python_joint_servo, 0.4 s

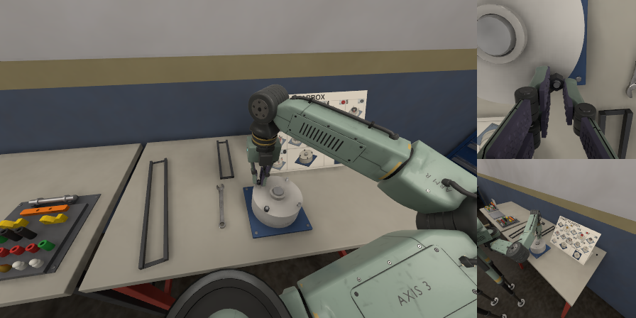R joints 86 106 -69 124 114 -97 -134, 570 -125 97, 0 0 -100, 7 100 0, 13. Torso joints 613. Base. Head -8 42. Camera 239 -12 489, 73 -10 -67, -14 -99 0
arm.servo_j([1.498, 1.845, -1.213, 2.156, 1.998, -1.699, -2.337])
arm.gripper.move(0.013)
torso.move(0.613)
base.move(0.000, 0.000, 0.000)
head.move(-0.140, 0.735)

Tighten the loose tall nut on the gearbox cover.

arm.servo_j([1.540, 1.922, -1.250, 2.159, 2.036, -1.622, -1.400])
arm.gripper.move(0.000)
torso.move(0.614)
